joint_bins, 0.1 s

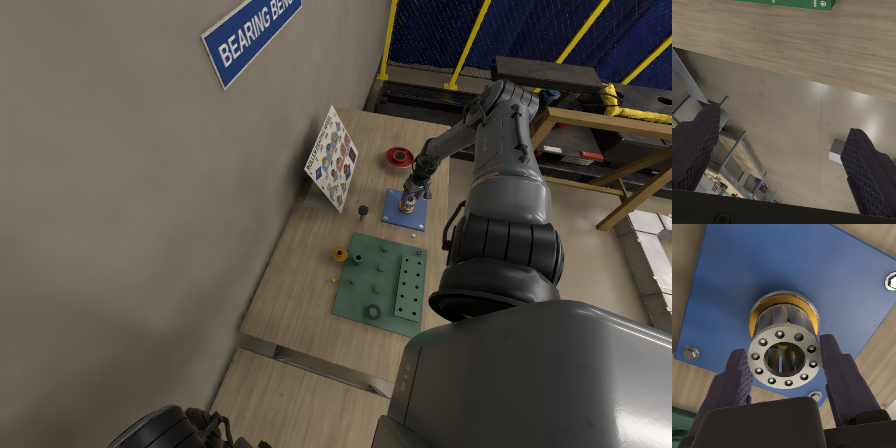R joints -19 93 -56 72 -17 20 133, 127 -740 954, 0 0 -100, -73 -68 0, 55. L joints 118 19 -123 135 -70 43 11, 200 189 1239, -53 37 -76, -15 -93 -35, 94. Torso joints 649. Base. Head -66 60. Camera 187 -61 1765, 20 -45 -87, -91 -41 0

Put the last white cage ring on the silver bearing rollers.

128 128 128 128 128 128 128 255 128 128 128 128 128 128 128 255 128 128 128 128 128 128
